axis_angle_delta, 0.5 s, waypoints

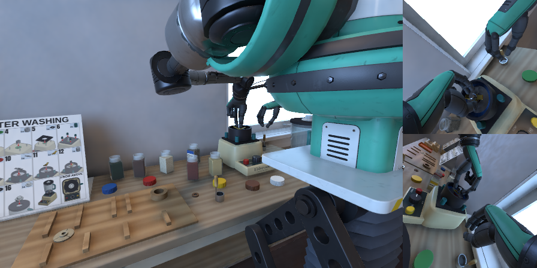R 540 -271 150, 12 24 -96, 42 87 26, 10, tips 15 35 124, 21 59 125, 4 60 125, -12 60 122, -27 62 109. L 522 -113 171, 0 0 -100, -95 33 0, 24, tips 15 -27 124, 24 -66 126, 7 -67 126, -10 -40 66, -21 -39 59. Base. Camera -214 372 343, 90 -36 -24, -38 -92 -3

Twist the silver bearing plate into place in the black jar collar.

right position: 0.0 0.0 0.0; gripper: 1.0; thumb: 0.0 0.0 0.0; index: 0.0 0.0 0.0; middle: 0.0 0.0 0.0; ring: 0.0 0.0 0.0; little: 0.0 0.0 0.0
left position: 0.0 0.0 -0.2; gripper: 1.0; thumb: 0.0 -0.7 0.0; index: 0.0 0.9 0.0; middle: 0.0 0.6 0.0; ring: 0.0 0.0 0.0; little: 0.0 0.0 0.0
base: 0.0 0.0 0.0
